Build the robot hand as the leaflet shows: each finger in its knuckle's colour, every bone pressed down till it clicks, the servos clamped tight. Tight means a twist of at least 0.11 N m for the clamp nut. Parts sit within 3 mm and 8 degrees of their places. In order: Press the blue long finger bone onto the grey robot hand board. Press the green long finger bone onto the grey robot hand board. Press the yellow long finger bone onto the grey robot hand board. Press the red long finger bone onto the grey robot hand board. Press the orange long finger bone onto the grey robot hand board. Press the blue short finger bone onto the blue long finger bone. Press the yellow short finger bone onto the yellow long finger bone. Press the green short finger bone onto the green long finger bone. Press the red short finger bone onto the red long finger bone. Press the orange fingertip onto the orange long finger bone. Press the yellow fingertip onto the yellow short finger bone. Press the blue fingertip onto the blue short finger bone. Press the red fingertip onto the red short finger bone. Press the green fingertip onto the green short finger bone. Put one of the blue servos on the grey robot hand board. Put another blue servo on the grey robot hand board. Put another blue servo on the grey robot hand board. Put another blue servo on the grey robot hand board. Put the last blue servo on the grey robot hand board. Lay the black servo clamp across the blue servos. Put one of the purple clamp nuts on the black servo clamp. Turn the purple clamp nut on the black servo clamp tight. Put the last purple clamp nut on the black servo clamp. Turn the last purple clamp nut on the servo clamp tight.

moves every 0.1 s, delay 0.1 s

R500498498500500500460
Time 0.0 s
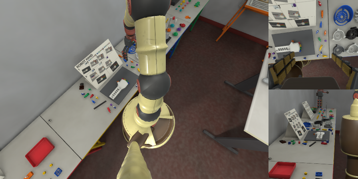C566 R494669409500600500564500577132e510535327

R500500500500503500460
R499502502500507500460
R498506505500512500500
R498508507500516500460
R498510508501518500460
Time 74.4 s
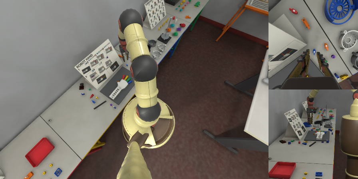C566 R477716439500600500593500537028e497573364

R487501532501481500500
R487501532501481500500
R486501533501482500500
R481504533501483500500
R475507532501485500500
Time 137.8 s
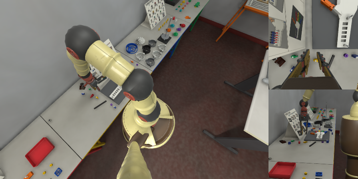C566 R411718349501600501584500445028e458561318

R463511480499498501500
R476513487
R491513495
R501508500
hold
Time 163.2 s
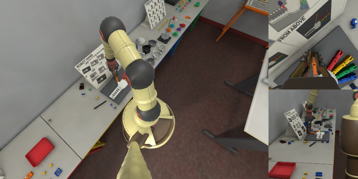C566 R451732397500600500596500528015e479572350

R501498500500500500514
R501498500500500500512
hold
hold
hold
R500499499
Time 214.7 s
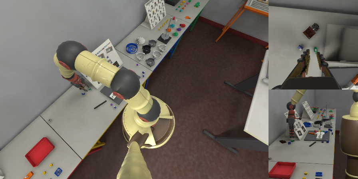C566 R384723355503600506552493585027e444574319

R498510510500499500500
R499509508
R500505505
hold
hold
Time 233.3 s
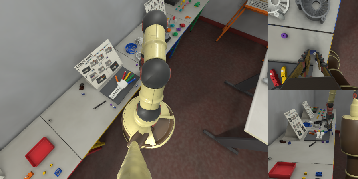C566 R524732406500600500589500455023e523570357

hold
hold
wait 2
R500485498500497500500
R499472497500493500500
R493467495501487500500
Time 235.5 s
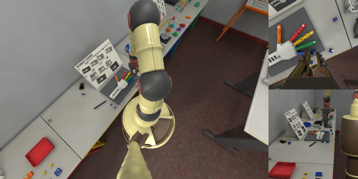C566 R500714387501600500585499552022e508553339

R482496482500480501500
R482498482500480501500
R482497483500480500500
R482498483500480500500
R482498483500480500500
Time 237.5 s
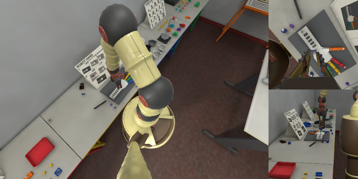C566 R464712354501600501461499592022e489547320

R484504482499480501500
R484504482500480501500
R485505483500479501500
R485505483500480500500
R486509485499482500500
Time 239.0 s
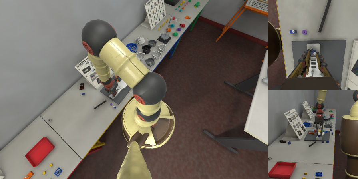C566 R450725340501600500417500556022e474556320

hold
hold
R502499501
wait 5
R501499501
hold
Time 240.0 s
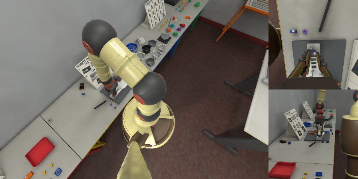C566 R451725340501600500417500556022e474556320

R502499502
hold
R501500501
hold
R501499500500499500500
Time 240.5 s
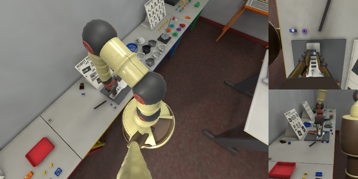C566 R451726341501600500417500556022e474557321

R501499500500500500500
hold
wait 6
R501499500500499500500
hold
hold
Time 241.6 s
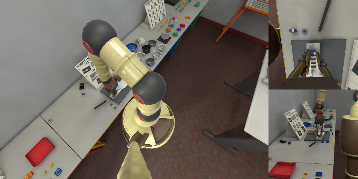C566 R451726341501600500417501556022e474557321

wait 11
R500499500
hold
hold
hold
R501499500
hold
R501500500
hold
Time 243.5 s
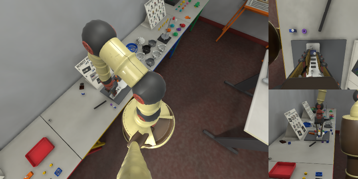C566 R450726341501600500417501556022e473557321

R501500500
hold
R501500500
R501500500
R501501500
R500502500
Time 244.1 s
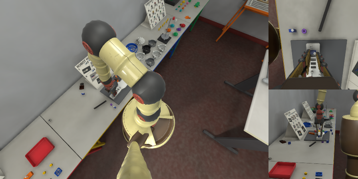C566 R450727341501600500417501556022e473558321

R500502500
R500501501
R501501501
R501501501
R501502501
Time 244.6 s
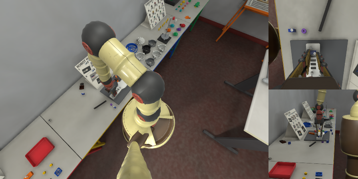C566 R450728341501600500417501556022e472559322

hold
R501499500
hold
hold
hold
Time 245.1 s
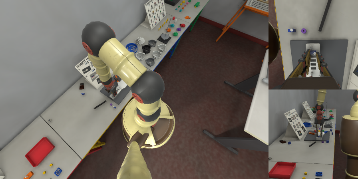C566 R450728341501600500417501556022e472559322

hold
hold
R501499501500500500514
R501499501500500500508
hold
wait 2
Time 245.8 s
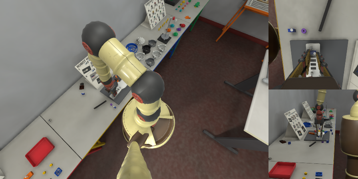C566 R450728342501600500417501556025e472559322

hold
R501498499
hold
hold
hold
R501485499500501501500
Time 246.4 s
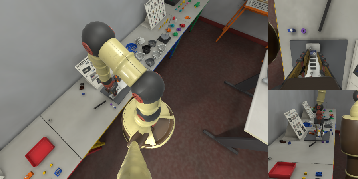C566 R450728341501600500417501556030e472559322

R500473499500502501500
R492470498501509501500
R483478496500515500500
R476488495500519500500
R474495495499520500503
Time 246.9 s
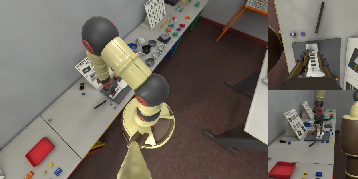C566 R447719341500600501424499565030e475552317

R475498494499521500500
R475496495500521500500
R477496495500520501500
R477496495500520501500
R477497495500521501500
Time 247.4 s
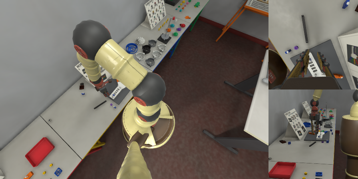C566 R434717338501600501451500587034e470553313

R476496495500521501500
R477497495500520501500
R477497495500520501500
R478497495500520501500
R478496495499520501500
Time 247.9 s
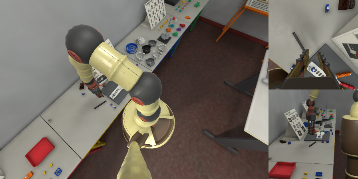C566 R422716336500600501485499599033e465555311

R478496495499520501500
R477497494500520501500
R477498494500520501500
R477497497500520501500
R478498500500520501500
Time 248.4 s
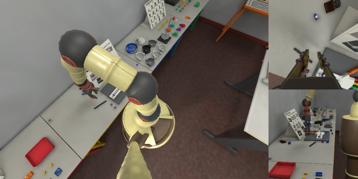C566 R410716333500600501520499598033e460557309

R478500502500520500500
R478501504499520500500
R479503506499521501500
R478503507500521501500
R478503507500520501500
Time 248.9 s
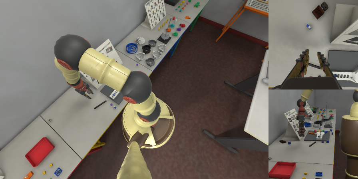C566 R398716334500600500553500585033e454561310

R478503507500520501500
R479503508500520501500
R478503508500520501500
R478503508500520500500
R479503507500520500500
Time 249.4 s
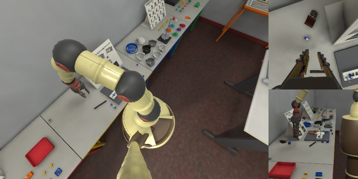C566 R387719338500600500580500561033e448567312

R478502507501520501500
R479505507501520501500
R481508508500519501500
R486511506500513501500
R493513503500506501500
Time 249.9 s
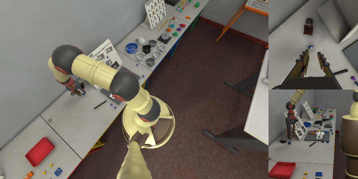C566 R376722342500600501596500530033e441575314

R499509500
hold
hold
R502498500500500500500
hold
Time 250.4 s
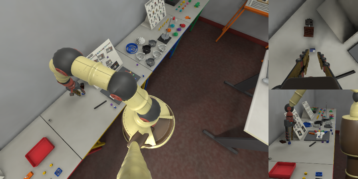C566 R374726342500600501597500524033e439578315

hold
hold
R501499500
R500500500500499500500
R500502500500498500500
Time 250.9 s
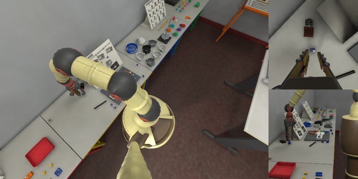C566 R374726343500600501597500524033e439578315

R500503500500497500500
R501503500
R501502500
R501502500
R501503500
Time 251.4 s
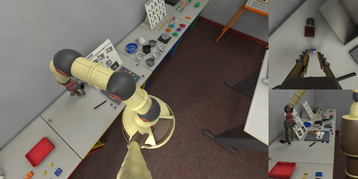C566 R373728343500600501596500527033e438580315

R501504500
R501504501
R501504501
R501503501
R501502500
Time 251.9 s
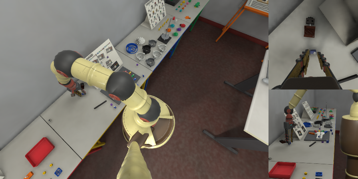C566 R373731343500600501596500527033e437582315

hold
hold
R502498500
hold
hold
hold
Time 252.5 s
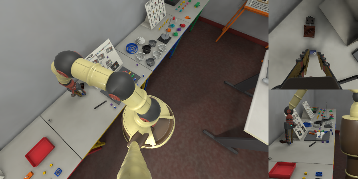C566 R373732343500600501596500527033e437583315

hold
R501498499500500501467
hold
hold
hold
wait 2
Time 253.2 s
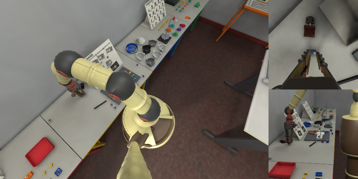C566 R373732343499600501596500527023e437582315

hold
hold
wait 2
R501486500
R502473499500498500500
R509467497500493500500
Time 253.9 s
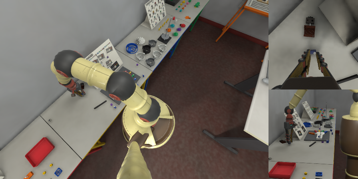C566 R373729342499600501596501527022e438582315

R518473495500486499500
R524482494500482499500
R524488494500481499500
R526493494499481499500
R526493495499481500500
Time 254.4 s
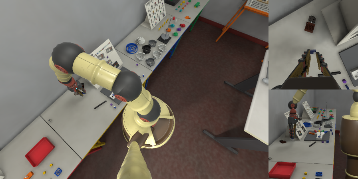C566 R382719340500600501586500551022e444570313

R526493495500481500500
R525492495500481500500
R525493494500480499500
R525493494500480499500
R525493494500481499500
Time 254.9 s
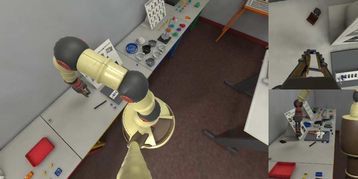C566 R394717337500600500564500577022e451564311

R525492494500481500500
R525493495499481500500
R526494496499481499500
R526496500500481499500
R525498503500481500500
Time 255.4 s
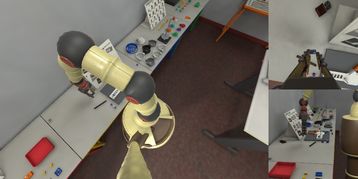C566 R406714334500600500535500594022e458558310

R526499505500481500500
R526499506500481500500
R526498507500480500500
R526499507500480499500
R526499507500481500500
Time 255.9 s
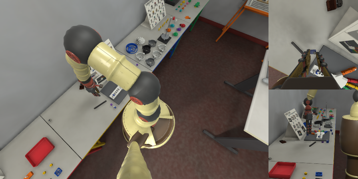C566 R418714337500600499501501600022e464555311

R526499506500481500500
R527499506500481500500
R526499506500481500500
R526500506500481500500
R526500506500481500500
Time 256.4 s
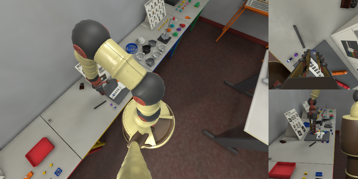C566 R431715340500600499468501595022e470552314

R525500506501480500500
R525499506501480500500
R525499506500481499500
R525499506500481499500
R525499506500481500500
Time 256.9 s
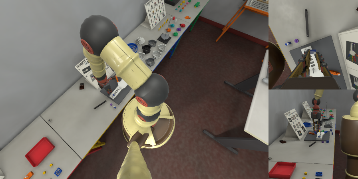C566 R443715343500600499438501579022e476551316

R525500506500481500500
R522504505500484500500
R518510504500487500500
R511514502501492500500
R505515501
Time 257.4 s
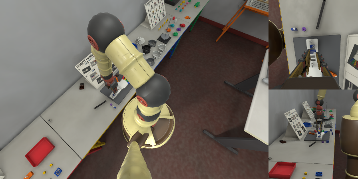C566 R453718345500600499419500558022e480551319

R502514500
R501511500500500500500
R502506500
hold
hold
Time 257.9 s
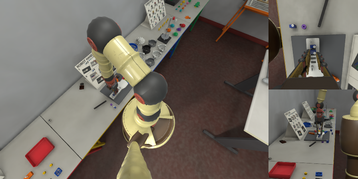C566 R454724345500600499418501557022e478556323

hold
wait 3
R501499500
R501500500
R500500500
R500500500
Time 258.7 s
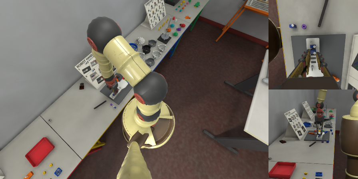C566 R454724346500600499418501557022e477556323

R501500499
R501501499
hold
hold
hold
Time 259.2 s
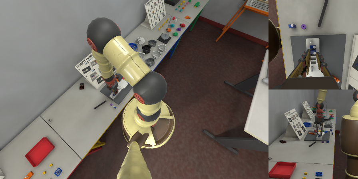C566 R453725345500600499418501557022e477557323

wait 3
R502499499
hold
hold
R501500500
hold
R500500500
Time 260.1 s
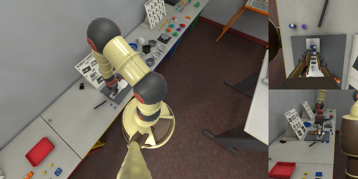C566 R454725345500600499418500557022e477557323

R501498500
R501498500
hold
hold
hold
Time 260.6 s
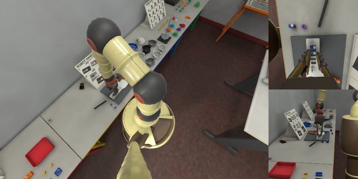C566 R454725345500600499418501557022e477557323

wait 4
R501498499
hold
R501499499
R501500500
hold
R501500500
R501500500
R501500500
R501501500
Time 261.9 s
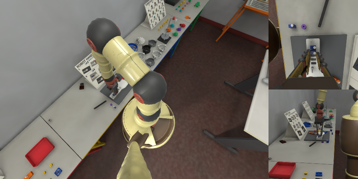C566 R454726345500600499418501557022e476557323

R500501500
R500501500
R501501500
R501501499
R501501499
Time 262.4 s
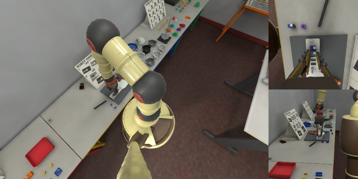C566 R453727345500600499418501557022e476558324

R501501500
R501501500
R501501500
R501499500
hold
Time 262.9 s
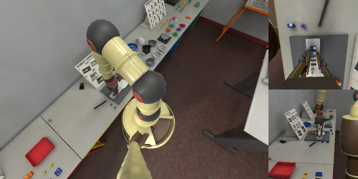C566 R453728345500600499418500557022e475559325

hold
hold
hold
hold
R501499500500500500515
R501499499500500500508
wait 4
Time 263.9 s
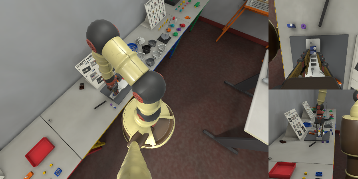C566 R454728345500600499418501557031e475559324

hold
hold
R501485500
R501473498
R501469485
R502477469
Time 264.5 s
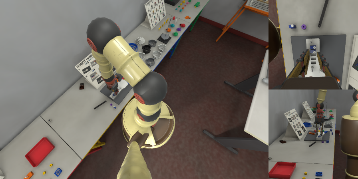C566 R454723345500600499418500557030e478555321

R501486457500499500500
R499494453500499500503
R502501451
R505506452
R507511458
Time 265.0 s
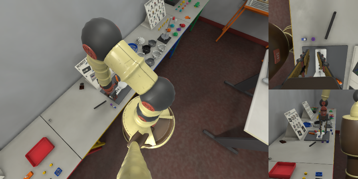C566 R453717326500600500418500557030e479549308

R507515467
R506517480
R504515491
R501509498500500501500
R501503499
